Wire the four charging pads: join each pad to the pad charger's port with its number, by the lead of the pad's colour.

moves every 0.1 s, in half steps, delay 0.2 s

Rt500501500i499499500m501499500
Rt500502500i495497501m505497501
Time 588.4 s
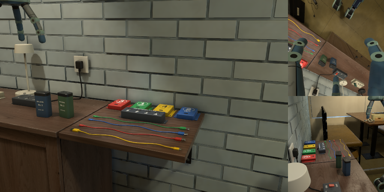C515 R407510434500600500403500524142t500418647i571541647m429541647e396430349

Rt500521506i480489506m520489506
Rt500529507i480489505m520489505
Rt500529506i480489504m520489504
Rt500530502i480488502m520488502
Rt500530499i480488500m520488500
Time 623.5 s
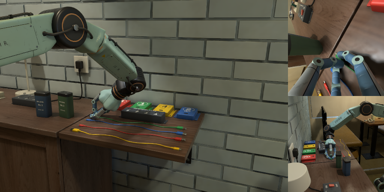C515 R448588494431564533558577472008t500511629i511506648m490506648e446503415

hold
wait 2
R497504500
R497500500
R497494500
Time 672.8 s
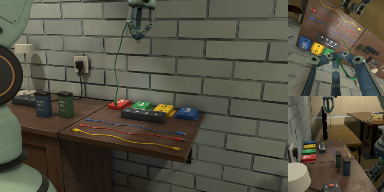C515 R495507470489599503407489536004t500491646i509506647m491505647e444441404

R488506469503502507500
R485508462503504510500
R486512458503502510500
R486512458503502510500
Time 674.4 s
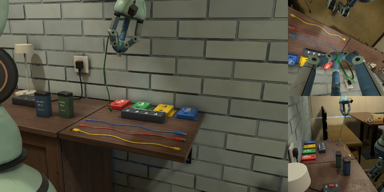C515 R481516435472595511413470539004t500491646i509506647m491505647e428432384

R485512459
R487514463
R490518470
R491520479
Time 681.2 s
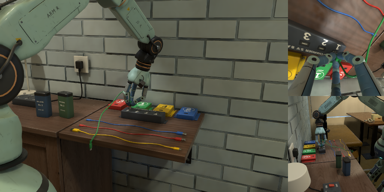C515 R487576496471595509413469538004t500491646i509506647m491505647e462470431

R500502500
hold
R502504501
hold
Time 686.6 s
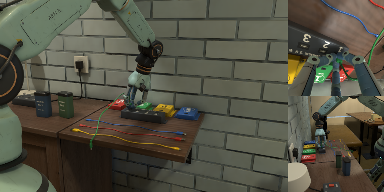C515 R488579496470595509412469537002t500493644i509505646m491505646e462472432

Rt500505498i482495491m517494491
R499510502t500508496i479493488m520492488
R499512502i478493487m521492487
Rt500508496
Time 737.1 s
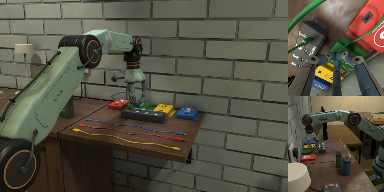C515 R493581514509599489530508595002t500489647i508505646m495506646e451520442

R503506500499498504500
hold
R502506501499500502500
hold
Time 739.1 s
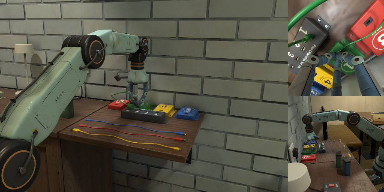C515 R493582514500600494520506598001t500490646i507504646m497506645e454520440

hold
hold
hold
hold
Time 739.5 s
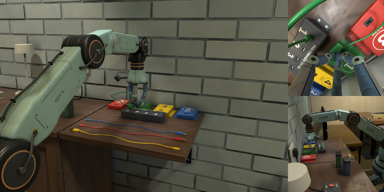C515 R493582514500600494520506598001t500490646i507504645m497506645e454520440

R503510500
R503506500
hold
R502506501
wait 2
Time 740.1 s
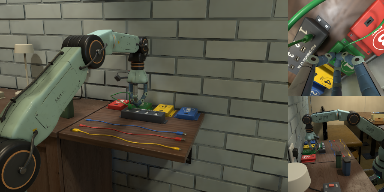C515 R494582514500600493520506598001t500490646i507504645m497506645e454520441

R501496498i487492492m511490492
R500488497t500508496i492495495m506493495
R500476497t500500499i501500499m496498499
R499466494t500494500i507504501m489502501
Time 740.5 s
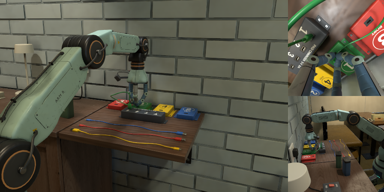C515 R494581513500600493520507598001t500489647i507504646m497506645e454520440

R501472496t500493500i508505501m488503501
R502480497t500494500i508505502m489503502
R503486500500488500500t500498500i503502501m495502501
R501492498502476501500m499500500
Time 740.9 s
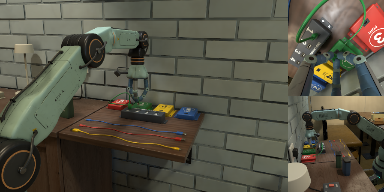C515 R494575513500600493520506598015t500483647i513507646m487508646e454519440

R501496498502470501500
R501496498502466501500
R500496500502464501500
R500498500503464502500
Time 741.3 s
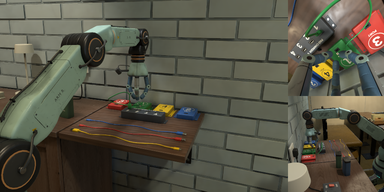C515 R494574512501600494501506600019t500482647i515509647m484509646e454518439

R500500500503464502500
R500500500502464501500
R500500500502466501500
R500500500502464501500
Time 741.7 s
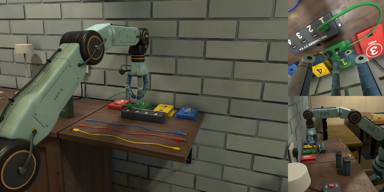C515 R494573512501600497474504596019t500482647i515509647m485509646e453516438

R500502500503464502500
R500504500503466502500
R500504500503472500500
R500506500501480498500
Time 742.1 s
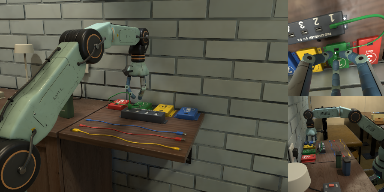C515 R494573512500600499449501586019t500482647i515509647m485509646e453515437

R500508500500488500500
R502510501
R500508500
hold
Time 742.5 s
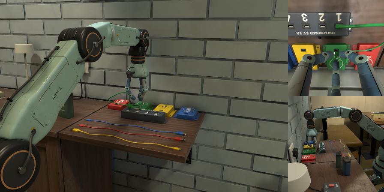C515 R494575512500600499438501578019t500482647i515509647m485509646e453515436

hold
hold
Rt500505500i497498500m496502500
hold
Rt500505500i496498500m496502500
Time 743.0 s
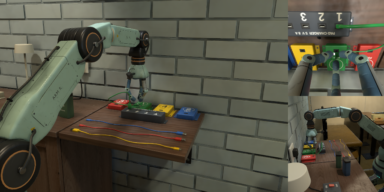C515 R494576512500600499438501578019t500483647i515508647m484509646e453514436

Ri497498500m496502500
hold
hold
hold
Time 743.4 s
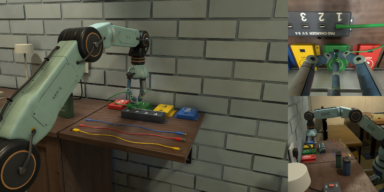C515 R494576512500600499438501578016t500488647i511506647m479511646e453514436

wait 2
R484502505
R465504511502500501500
R459506512
R460508511
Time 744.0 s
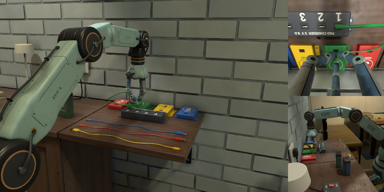C515 R492576513500600500438500578016t500488647i510506647m479512646e451514436

R465516511
R469522509
R480514508
R493504503
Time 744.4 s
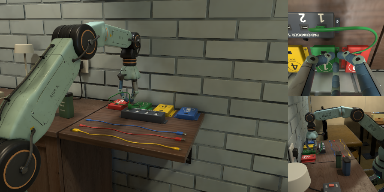C515 R483579516500600500438500578016t500488647i510506647m479512646e447512437

hold
hold
R500506500
R499514502
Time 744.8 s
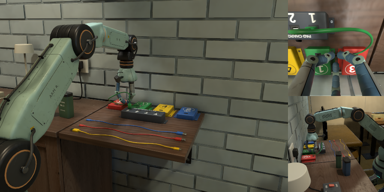C515 R482580516500600500438500578016t500488647i510506647m479512646e447512437

R499516502
R500514503
R500514500
R500514500
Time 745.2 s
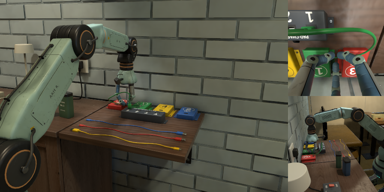C515 R482583517500600500438500578016t500488647i510506647m479512646e447513437

R500508500
hold
Rt500499501
Rt500498501i500501499
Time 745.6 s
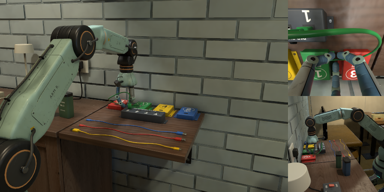C515 R481585517500600500438500578016t500489647i510505647m479512646e447513437

Rt500504500i495498500m504498500
Rt500505500
R500500503t500505500m504498500
R502500504t500505500i495497500m504498500
R502500504t500506499i494496499m504498500
Rt500506499i494495499m504498500
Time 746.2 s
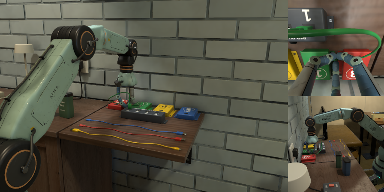C515 R482585517500600500438500578007t500493647i506505648m483510646e447514438

Rt500506499i494495498m504498500
Rm504498500
Rm505498500
Rm505497500
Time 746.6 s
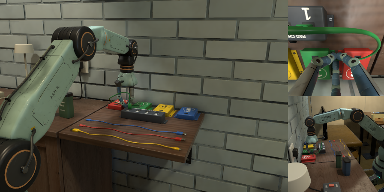C515 R482585517500600500438500578003t500495649i505505649m486508647e448514438

Rm506497499
Rm504498499
Rt500509496i490493494m506497497
Rt500511494i487491492m509495495
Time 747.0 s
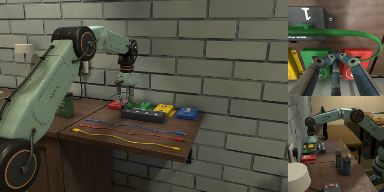C515 R482585517500600500438500578001t500495649i505504650m488506648e448514438

hold
hold
hold
hold
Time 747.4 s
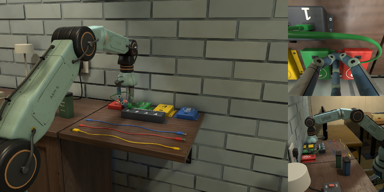C515 R482585517500600500438500578000t500496649i504505649m488506647e448514438

hold
R500494500
R500488500
R498482499
R500476497
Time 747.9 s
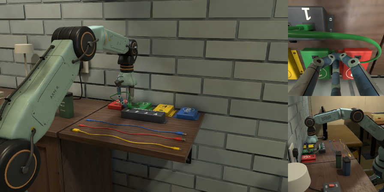C515 R482584517500600500438500578000t500496648i504505649m488506647e448514438

R501472498
R502472501
R500474503
R499478502
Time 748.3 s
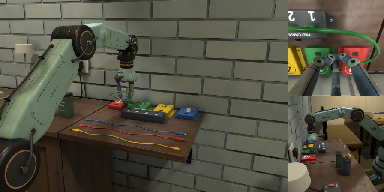C515 R482579517500600500438500578000t500496648i504505649m488506647e447513437

R499482502
R498488499
R500494500
hold
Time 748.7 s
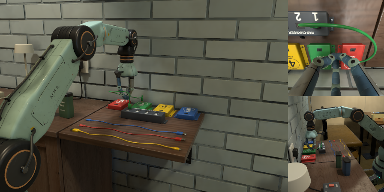C515 R482574517500600500438500578000t500496648i504505649m488506647e447513437

hold
hold
hold
hold
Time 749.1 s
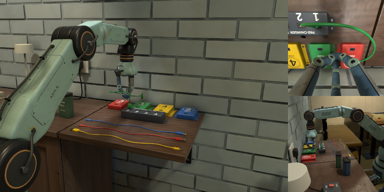C515 R482573518500600500438500578000t500496648i504505649m488506647e448513438

hold
R504486498500502500500
R507472497500504500500
R510458493500506500500
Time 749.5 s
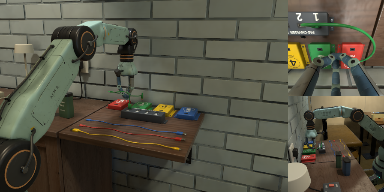C515 R482573517500600500438500578000t500496648i504505649m488506647e448513438

R513450489500506500500
R517446487500506500500
R518448486498508499500
R518452486498510499500
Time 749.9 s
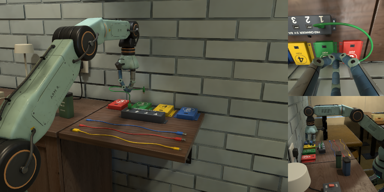C515 R484563516500600500441500581000t500496648i504505649m488506647e449514437

R519452484500514500500
R525452479499522502500
R530454475499530502500
R533454472500532500500
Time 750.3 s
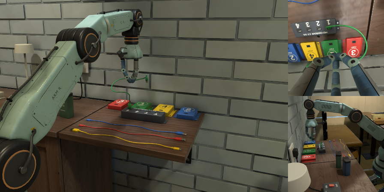C515 R488552512500600500450500586000t500496648i504505649m488506647e453516438

R531454468500532500500e537546517
R529460464498532499500
R527472466498532499500
R520474465499534502500e505472476
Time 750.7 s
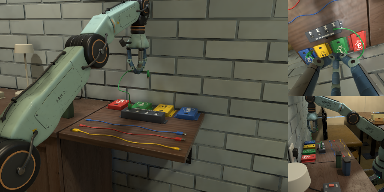C515 R495542506500600500472500596000t500495648i504505649m488506647e459523440

R513482468499532502500e493454468
R508486469500532500500
R503490468500532500500
R501492468500532500500
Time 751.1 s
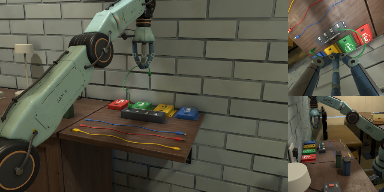C515 R499537498500600500497500600000t500495648i504504649m488507647e458513432

R499494467498532499500
R497494466498530499500
R499494464500532500500
R497496463500532500500
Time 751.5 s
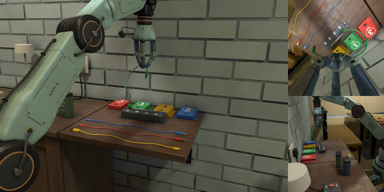C515 R500535491500600499521501598000t500495648i504504649m488507647e453504424

R495496462500532500500
R494496464500532500500
R493498465500532500500
R490500466500530500500
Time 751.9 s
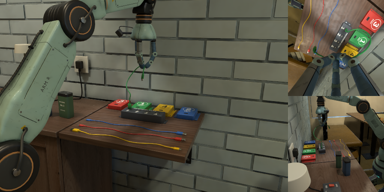C515 R499535483499600500545501590000t500495648i504504649m488507647e448496416

R487502466500528500500
R481508464498526499500
R474518464498524499500
R466526465500524500500
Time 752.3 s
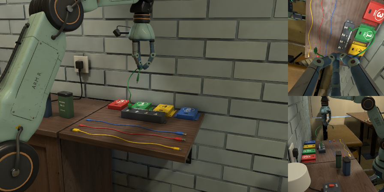C515 R496535475499600500564500577000t500495649i504504649m488507647e442491409

R463532466500524500500
R462536467500522500500
R461540469500522500500
R462544467500524500500
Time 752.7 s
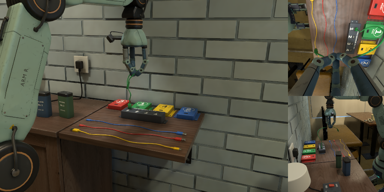C515 R489542467500600500577500564000t500495649i504504649m488507647e433486400

R465542470499524502500
R466542473499518502500
R467542474500512500500
R472540474500508500500
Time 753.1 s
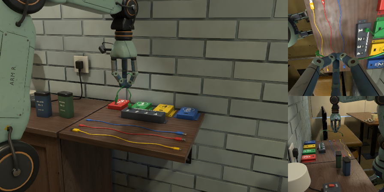C515 R480551461499600500587501550000t500495649i504504649m488507647e426483392

R472540474500506500500
R472542477500504500500
R474542478500504500500
R472544480500504500500
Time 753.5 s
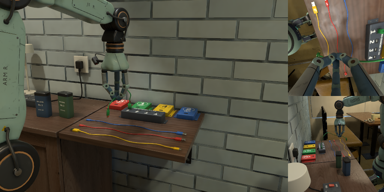C515 R474561455500600500590500544000t500495649i504504649m488507647e422482386

R472546480500504500500
R476544482502504501500
R481540486502504501500
R485532489
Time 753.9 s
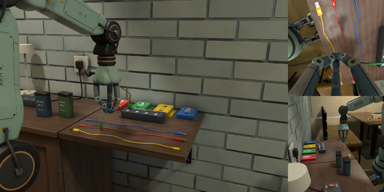C515 R468571451500600500591500541000t500495649i504504649m488507647e420481383

R489522492
hold
R498502499500502500500
hold
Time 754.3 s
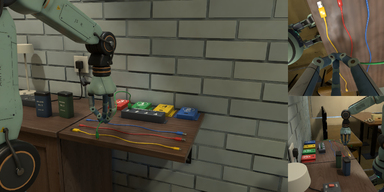C515 R465577448500600500592500540000t500495649i504504649m488507647e420481382

hold
hold
hold
hold
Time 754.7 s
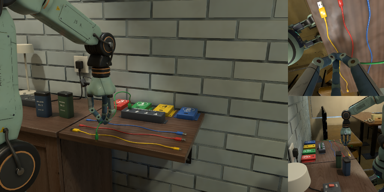C515 R465577448500600500592500539000t500495649i504504649m488507647e420481382

R501506498
R501514496
R500522493
R499528492
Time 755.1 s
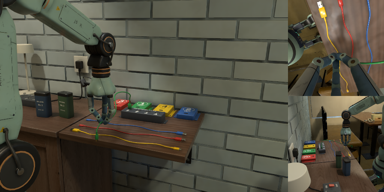C515 R465578448500600500592500539000t500495649i504504649m488507647e420481382

R497530493
R499524494
R499518494
R500514497
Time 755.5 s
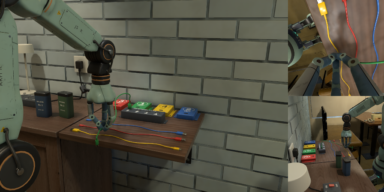C515 R464584447500600500592500539000t500495649i504504649m488507647e421481383

hold
hold
hold
Rt500509495i489492493
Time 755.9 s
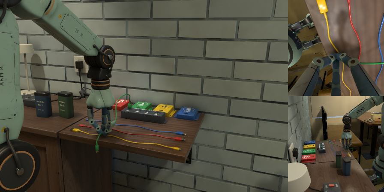C515 R464586446500600500592500539000t500495649i504504649m488507647e421481384

Rt500503497i496496495m505497497
Rt500494498i504501497m500500499
Rt500489499i509504498m498501500
Rt500490498i509504498m498502500
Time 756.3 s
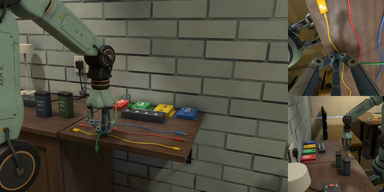C515 R464586446500600500592500539001t500494648i505504649m488506647e421481384

Rt500492499i508505499
Rt500498500i503502500
hold
hold
